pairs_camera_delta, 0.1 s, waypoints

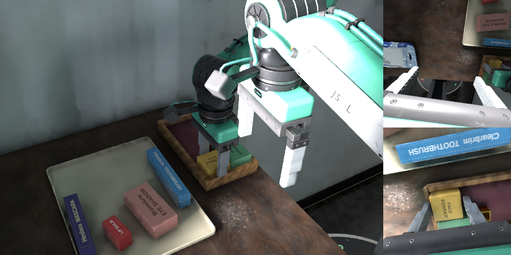R 46 72 863, 0 80 60, -48 -53 70, 63. L 108 35 584, 0 80 60, -39 -56 74, 110. Camera 620, 0 -80 -60

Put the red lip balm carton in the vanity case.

R: position x=+0 y=-2 z=-2 rotation rx=-0.2 ry=+0.6 rz=+0.3 grip=-1 | L: position x=+0 y=+0 z=+0 rotation rx=+0.0 ry=+0.0 rz=+0.1
